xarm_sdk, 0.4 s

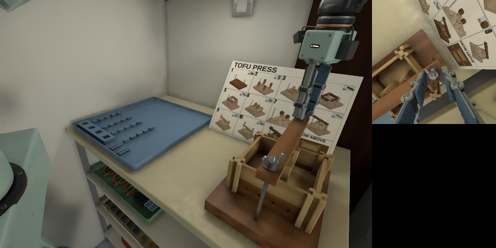R 681 -5 202, 0 0 -100, 100 1 0, 33. Base. Camera 189 -236 382, 45 77 -46, 87 -50 2
arm.set_servo_cartesian([681.0, -5.0, 201.8, 179.8, -0.2, 90.7])
arm.set_gripper_position(205)
base.move(0.0, 0.0, 0.0)

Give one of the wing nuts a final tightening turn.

arm.set_servo_cartesian([680.3, -4.6, 208.7, 179.7, -0.3, 90.2])
arm.set_gripper_position(206)
base.move(0.0, 0.2, 0.0)
